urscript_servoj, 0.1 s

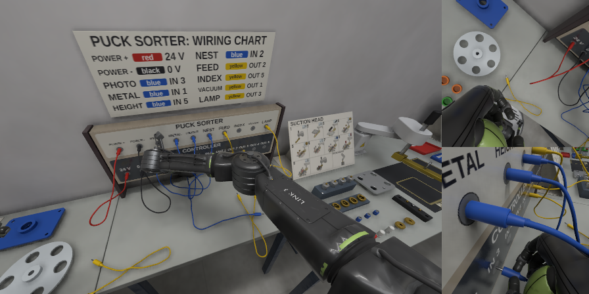R joints 80 -4 -92 56 42 -100 161, 629 -21 125, 53 8 -85, 1 -100 -9, 0, tips 18 35 106, 19 56 108, 7 45 62, -10 43 56, -22 42 51. L joints 55 91 -30 117 119 -89 105, 348 300 327, -4 -87 -49, -37 -44 82, 14, tips 17 -26 106, 17 -68 108, 7 -44 74, -10 -40 66, -21 -39 59. Torso joints 474. Base. Head -17 36. Camera 106 -22 609, 77 -24 -59, -29 -96 0
servoj([1.3988, -0.0656, -1.6005, 0.9820, 0.7345, -1.7439, 2.8029]) # right
rq_move(255) # right
set_thumb([0.018, 0.035, 0.106]) # right
set_index([0.019, 0.056, 0.108]) # right
set_middle([0.007, 0.045, 0.062]) # right
set_ring([-0.010, 0.043, 0.056]) # right
set_little([-0.022, 0.042, 0.051]) # right
servoj([0.9579, 1.5836, -0.5274, 2.0410, 2.0718, -1.5490, 1.8333]) # left
rq_move(218) # left
set_thumb([0.017, -0.026, 0.106]) # left
set_index([0.017, -0.068, 0.108]) # left
set_middle([0.007, -0.044, 0.074]) # left
set_ring([-0.010, -0.040, 0.066]) # left
set_little([-0.021, -0.039, 0.059]) # left
set_torso([0.474])
set_base([0.000, 0.000, 0.0000])
set_head([-0.2972, 0.6267])

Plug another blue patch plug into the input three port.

servoj([1.4081, -0.0684, -1.5950, 0.9699, 0.7347, -1.7415, 2.7903]) # right
set_thumb([0.020, 0.052, 0.096]) # right
set_index([0.023, 0.038, 0.097]) # right
set_ring([-0.010, 0.044, 0.055]) # right
servoj([0.9577, 1.5818, -0.5278, 2.0387, 2.0704, -1.5498, 1.8323]) # left
set_ring([-0.010, -0.040, 0.065]) # left
set_base([0.000, 0.000, -0.0001])
